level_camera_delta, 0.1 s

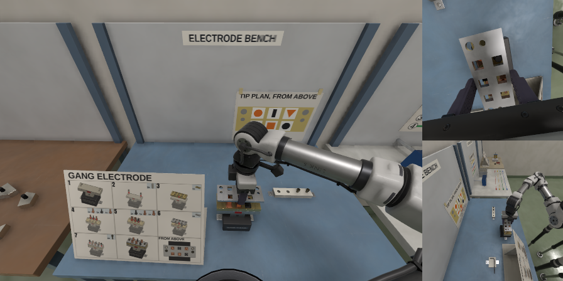R 95 456 300, 0 100 0, -3 0 -100, 58. Base. Camera 629, 0 63 78, 100 0 0

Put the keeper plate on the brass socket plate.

R499501498500500500490 B500500500
